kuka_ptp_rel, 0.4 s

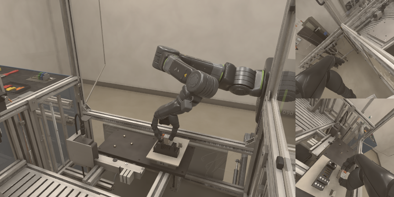R joints 146 69 -129 118 79 -113 128, 397 -435 47, 0 0 -100, 0 -100 0, 24, tips 15 27 125, 24 65 125, 7 65 125, -10 40 65, -21 39 59. L joints 113 9 -58 87 65 -115 66, 496 -5 226, 0 0 -100, -100 0 0, 96, tips 15 12 123, 21 -106 124, 4 -106 125, -13 -107 122, -28 -104 102. Torso joints 205. Camera 1001 -235 481, -83 -36 -42, -40 92 -1

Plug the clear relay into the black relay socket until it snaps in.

R: GRIP(6.7)
R: SET_thumb({thumb_x 1.5, thumb_y 16.8, thumb_z -8.3})
R: SET_index({index_x -2.1, index_y -11.4, index_z -3.7})
R: SET_middle({middle_x -0.6, middle_y -11.1, middle_z -4.4})
R: SET_ring({ring_x 0.1, ring_y -0.1, ring_z -2.6})
R: SET_little({little_x -0.2, little_y 0.1, little_z -2.2})
